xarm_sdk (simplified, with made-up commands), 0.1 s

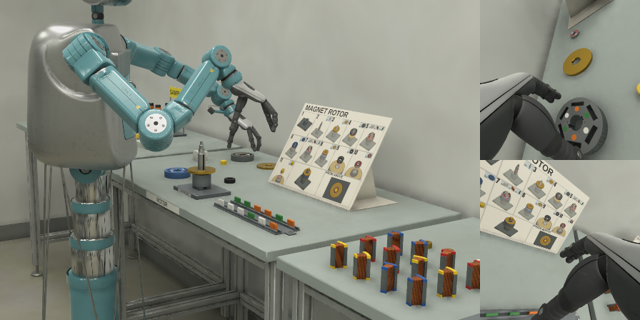R 513 -198 240, 0 0 -100, 100 0 0, 96, tips 15 -12 123, 21 106 124, 4 106 125. L 504 505 52, 0 1 -100, -89 46 0, 96, tips 15 12 123, 21 -101 126, 4 -107 125. Base. Camera 430 -2204 551, 2 98 -20, 100 -2 1
right.set_servo_cartesian([512.9, -197.7, 239.9, -180.0, 0.0, 90.0])
right.set_gripper_position(850)
right.move_thumb(15.0, -12.0, 123.1)
right.move_index(21.2, 105.6, 124.3)
right.move_middle(4.0, 106.3, 125.3)
left.set_servo_cartesian([504.3, 505.0, 51.8, 179.7, 0.2, -117.1])
left.set_gripper_position(850)
left.move_thumb(15.2, 12.3, 122.6)
left.move_index(21.0, -101.5, 125.6)
left.move_middle(4.2, -106.6, 124.9)
base.move(0.0, 0.0, 0.0)

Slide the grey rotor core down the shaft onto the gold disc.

right.set_servo_cartesian([513.0, -197.8, 239.6, -180.0, 0.0, 90.0])
left.set_servo_cartesian([505.2, 502.0, 41.8, 179.7, 0.2, -117.1])
left.set_gripper_position(846)
left.move_thumb(15.2, 12.4, 122.6)
left.move_index(21.2, -105.6, 123.9)
left.move_middle(4.2, -106.4, 125.0)
base.move(0.0, -0.2, 0.0)
